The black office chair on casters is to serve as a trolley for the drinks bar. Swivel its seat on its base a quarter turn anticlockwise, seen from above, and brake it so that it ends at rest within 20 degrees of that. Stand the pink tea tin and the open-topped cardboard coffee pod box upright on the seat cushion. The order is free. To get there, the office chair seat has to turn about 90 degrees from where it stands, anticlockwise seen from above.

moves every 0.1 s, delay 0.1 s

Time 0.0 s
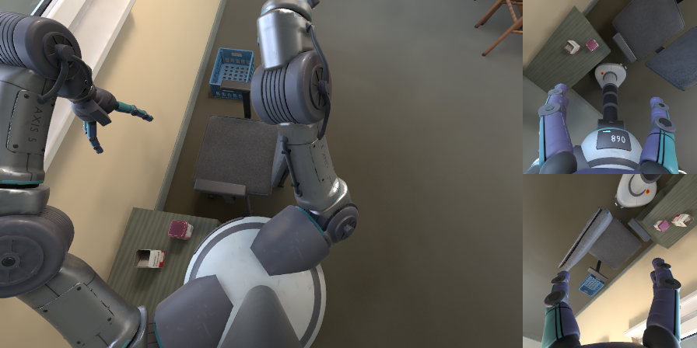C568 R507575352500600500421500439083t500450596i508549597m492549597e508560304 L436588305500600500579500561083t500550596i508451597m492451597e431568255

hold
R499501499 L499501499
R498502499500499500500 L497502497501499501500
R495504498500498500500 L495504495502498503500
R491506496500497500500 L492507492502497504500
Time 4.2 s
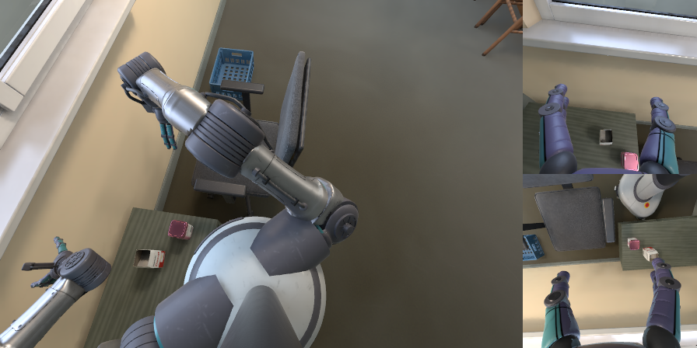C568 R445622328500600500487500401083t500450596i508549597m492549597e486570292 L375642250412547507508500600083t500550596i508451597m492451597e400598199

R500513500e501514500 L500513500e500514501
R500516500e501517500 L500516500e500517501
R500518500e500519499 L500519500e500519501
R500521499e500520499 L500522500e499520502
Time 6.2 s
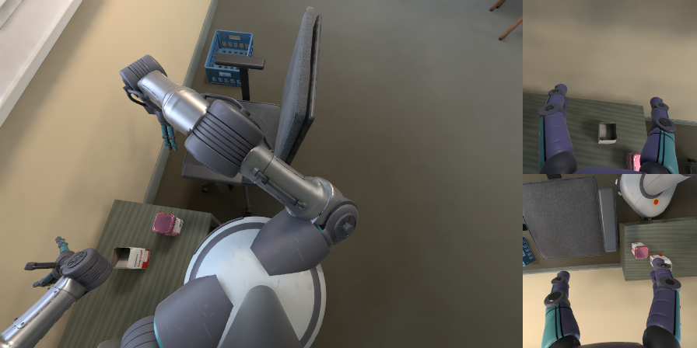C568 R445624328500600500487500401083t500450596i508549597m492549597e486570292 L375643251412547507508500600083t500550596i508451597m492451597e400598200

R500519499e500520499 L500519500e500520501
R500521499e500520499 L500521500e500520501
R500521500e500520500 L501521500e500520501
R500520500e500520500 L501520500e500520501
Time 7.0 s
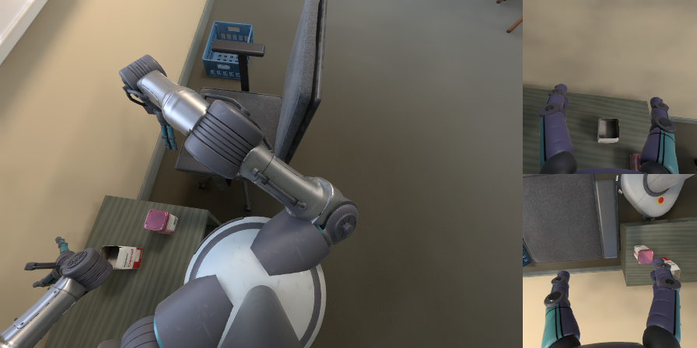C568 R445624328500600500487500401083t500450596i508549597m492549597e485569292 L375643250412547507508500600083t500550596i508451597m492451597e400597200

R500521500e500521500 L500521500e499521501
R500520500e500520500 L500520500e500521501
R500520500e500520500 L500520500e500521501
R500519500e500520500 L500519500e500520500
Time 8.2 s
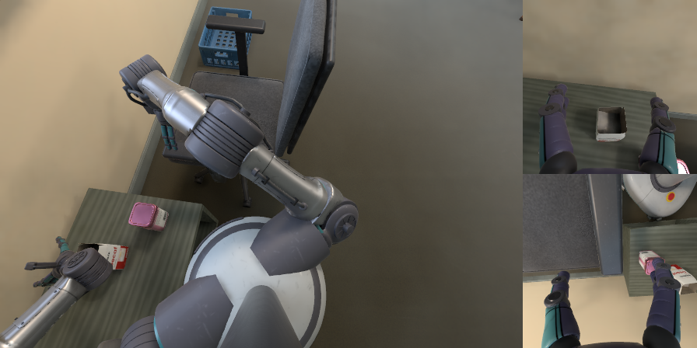C568 R445624328500600500487500401083t500450596i508549597m492549597e485569292 L375643251412547507508500600083t500550596i508451597m492451597e400597200

R500518500e501518500 L500517499e500519500
R500516500e501518500 L500516500e500518500
R500513500e501518500 L500514500e501519499
R500511499e501515499 L501511500e501517498
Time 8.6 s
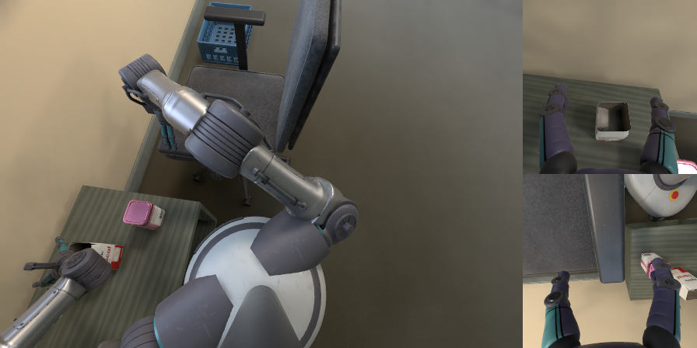C568 R445623328500600500487500401083t500450596i508549597m492549597e485569292 L375643251412548507508500600083t500550596i508451597m492451597e400597199

R500508500e501510500 L501507500e500511499
R500504500e501505500 L500504500e500504501
Le500501501
hold
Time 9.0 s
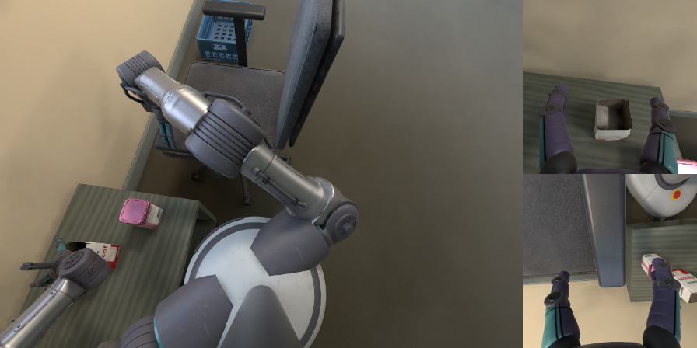C568 R445622328500600500487500401083t500450596i508549597m492549597e486570292 L375641251412547507508500600083t500550596i508451597m492451597e400598199

hold
hold
hold
R500502500
R500504500
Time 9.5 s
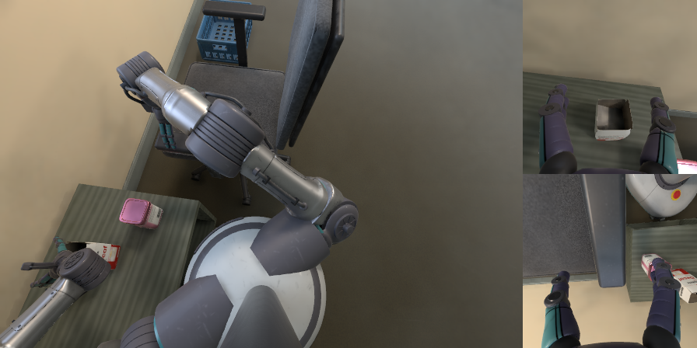C568 R445622328500600500487500401083t500450596i508549597m492549597e486570292 L375642251412548507508500600083t500550596i508451597m492451597e400598199

R500506500
R500509500
R501514500
R501518500
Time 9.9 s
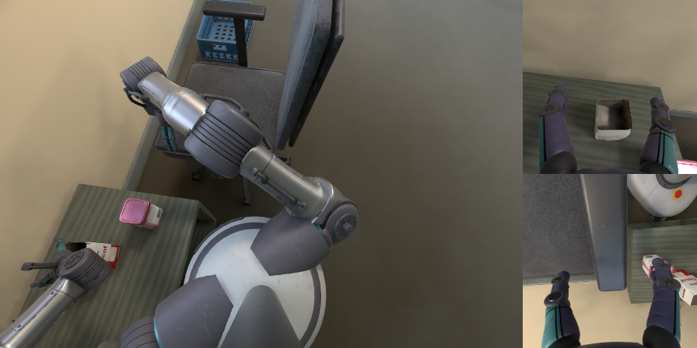C568 R445625328500600500487500401083t500450596i508549597m492549597e485570292 L375642251412548507508500600083t500550596i508451597m492451597e400598199

R500520500
R500521500
R500521500
R501519500
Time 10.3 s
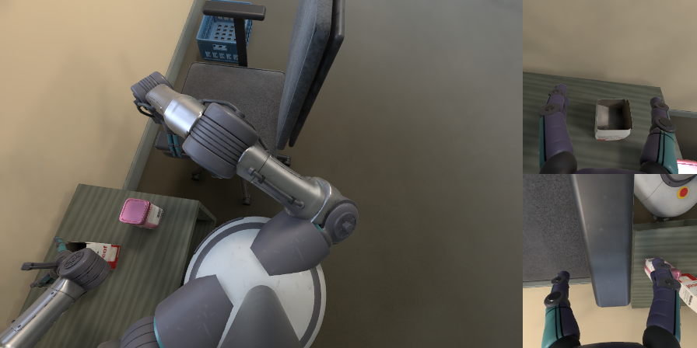C568 R445634328500600500487500401083t500450596i508549597m492549597e484573292 L375642251412548507508500600083t500550596i508451597m492451597e400598199

R501515500
R501512500
R500508500
R500504500
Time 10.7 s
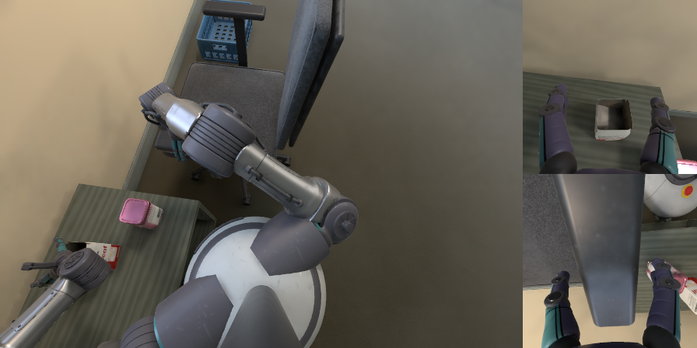C568 R445641328500600500487500401083t500450596i508549597m492549597e483575294 L375642251412548507508500600083t500550596i508451597m492451597e400598199

R500502500
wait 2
Rt500502500i500498500m500498500
Rt500505500i500495500m500495500
Rt500508500i500492500m500492500
Rt500510500i500490500m500490500
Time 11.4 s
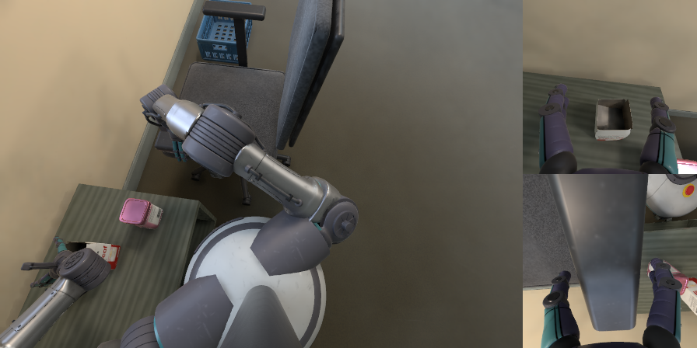C568 R445642328500600500487500401083t500452596i508547597m492547597e482576294 L375642251412548507508500600083t500550596i508451597m492451597e400598199

Rt500510500i500490500m500490500
Rt500508500i500489500m500489500
Rt500506500i500490500m500490500
Ri500496500m500496500
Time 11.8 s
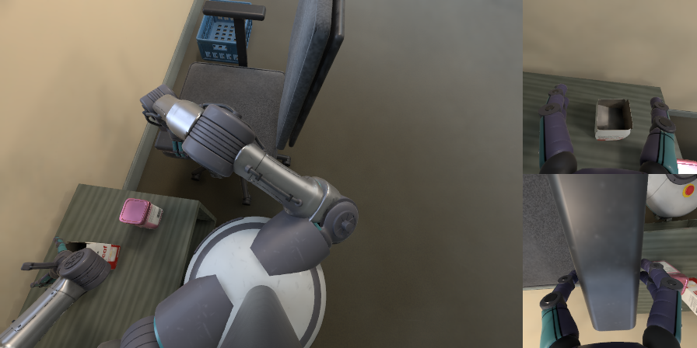C568 R445642328500600500487500401059t500464596i508534597m492534597e482576294 L375642251412548507508500600083t500550596i508451597m492451597e400598199

Rt500503501i500495500m500495500
Rt500521499i500482498m500482498
Rt500536491i500471494m500471494
Rt500539488i500468492m500468492
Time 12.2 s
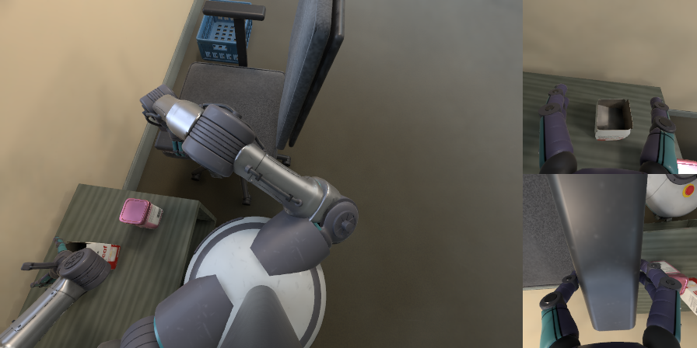C568 R445642328500600500487500401054t500466597i508532597m492532597e482576294 L375642251412548507508500600083t500550596i508451597m492451597e400598199

Rt500539485i500465489m500465489
Rt500540484
hold
Rt500539485
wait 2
R501499500501499500500
hold
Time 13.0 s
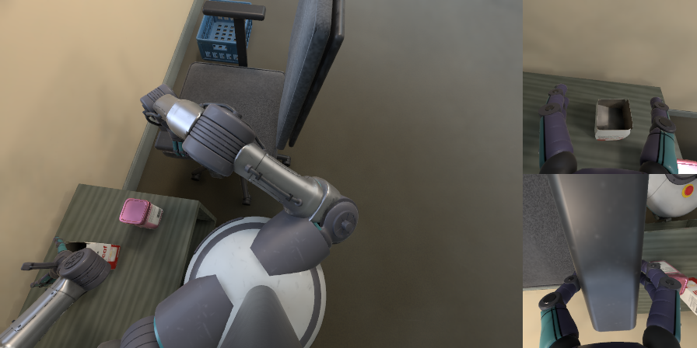C568 R445642328500600500487500401054t500467596i508532597m492532597e483576294 L375642251412548507508500600083t500550596i508451597m492451597e400598199

R502499499
R503499499500499500500e504496501
R505499498500498500500
R506499498501497500500t500538487
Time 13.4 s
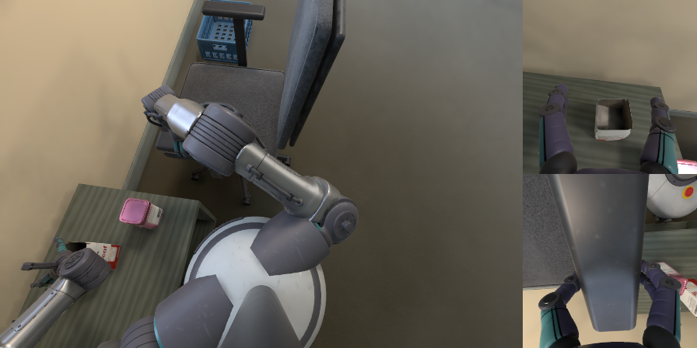C568 R446642328500600500488500401054t500467596i508532597m492532597e483575295 L375642251412548507508500600083t500550596i508451597m492451597e400598199

R507499497501497500500
R508499497501496500500
R509499497501496500500
R510499497500496500500i500466490m500467490
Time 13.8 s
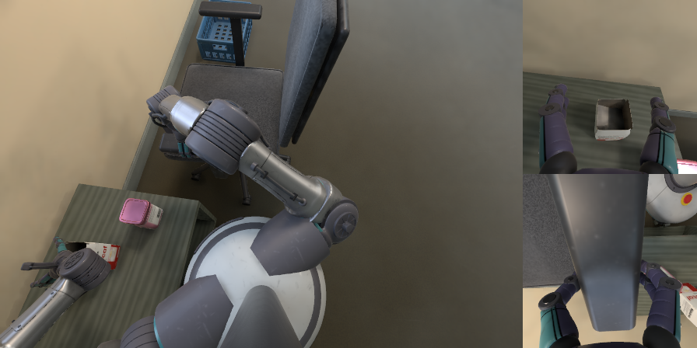C568 R449642327500600500493500400054t500466596i508532597m492531597e485572294 L375642250412548507508500600083t500550596i508451597m492451597e400598199

R511499497500495500500
R512499496501495500500
R513498496501494500500t500538488i500467491m500467491
R514498497500494500500
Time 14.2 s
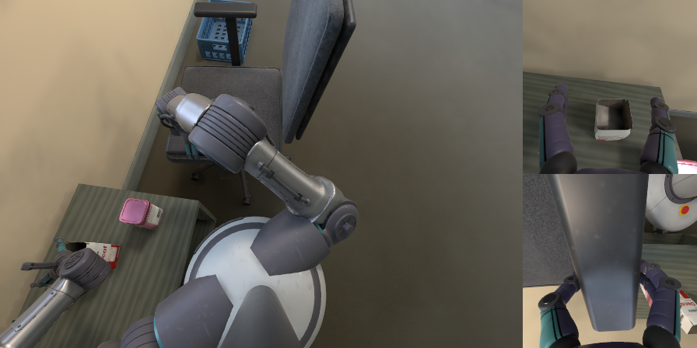C568 R454642326500600500500500400054t500466596i508531597m492531597e488568293 L375642250412548507508500600083t500550596i508451597m492451597e400598199

R516499497501494500500
R517499498501493500500t500537488i500468491m500469491
R518498498500492500500
R518498499501492500500
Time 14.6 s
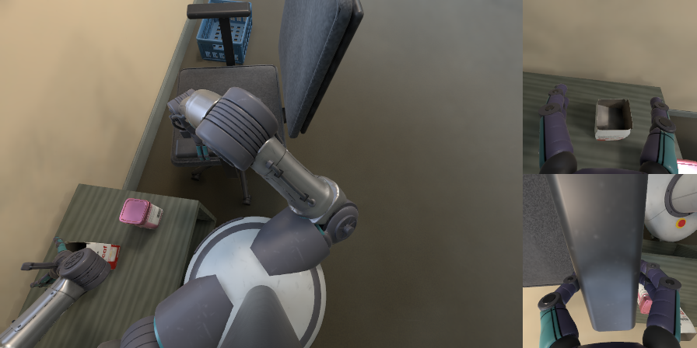C568 R460642325500600500509500400054t500466596i508531597m492531597e491565293 L375642250412548507508500600083t500550596i508451597m492451597e400598199

R519499499501492500500
R520499500501492500500i500469492m500469492
R521499501501491500500t500537489
R521499502501491500500
